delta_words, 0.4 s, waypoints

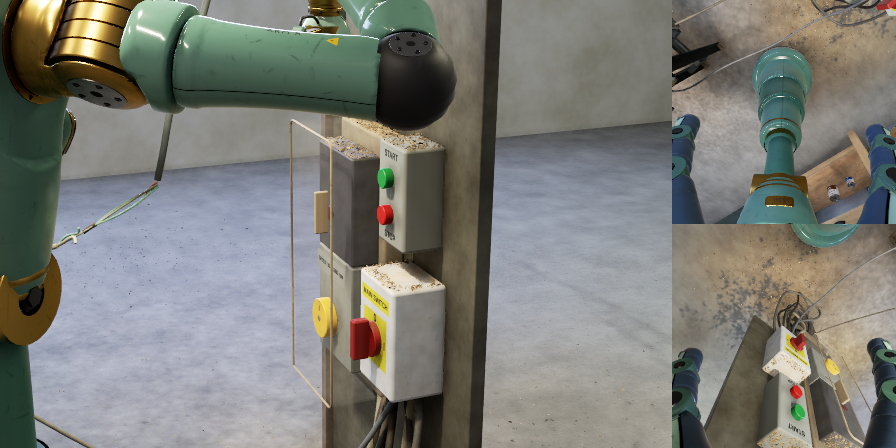R -11 249 1202, 0 100 0, -92 0 39, 83, tips 0 -50 96, 0 49 97. L -235 187 1400, 0 100 0, 92 0 -39, 83, tips 0 50 96, 0 -49 97. Camera 1549, 0 31 95, 100 0 0

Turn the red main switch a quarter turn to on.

R down 45 away 1 tipaway 0 L down 45 tipaway 0
